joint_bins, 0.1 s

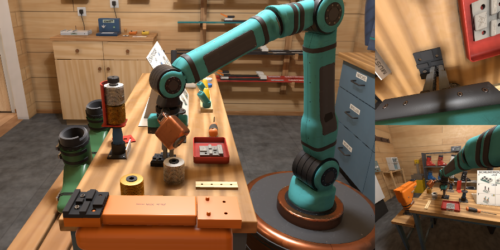R joints 44 5 108 0 67 -60, 509 -433 832, 0 0 -100, -28 96 0, 8. Camera 1338 -55 1292, -87 -33 -37, -36 93 1

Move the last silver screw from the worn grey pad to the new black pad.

128 128 128 128 128 128 13
